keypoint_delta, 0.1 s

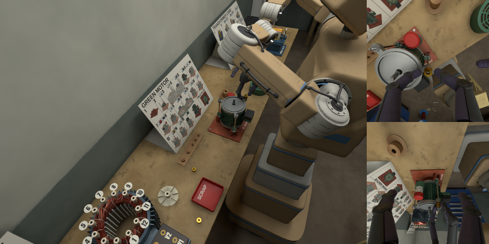R 255 681 845, -30 84 -45, 83 0 -56, 126, tips 0 -75 146, 0 74 147. L 232 688 736, 0 100 0, 89 0 46, 26, tips 0 21 146, 0 -21 146. Base. Camera 862, -7 76 65, 100 9 0

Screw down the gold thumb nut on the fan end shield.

R500500500504500497496500503t500500500i500499500 L500500500485500511516500488t500500500i500500500 B500500500
